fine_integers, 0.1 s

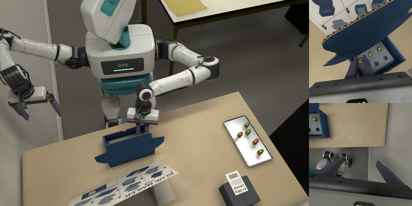R 353 -366 205, 0 0 -100, 0 -100 0, 128. L 500 46 111, 41 -10 -91, -24 -97 0, 20. Base. Camera 913 22 1057, -54 10 -84, 15 99 2
35345,-36573,20480,31409,-17,8,12800,49960,4631,11098,29960,-3571,6562,2006,0,0,0

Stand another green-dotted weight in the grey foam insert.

35339,-36572,20487,31417,-17,8,12800,49998,4645,10890,29950,-3528,6588,1206,0,-6,-3
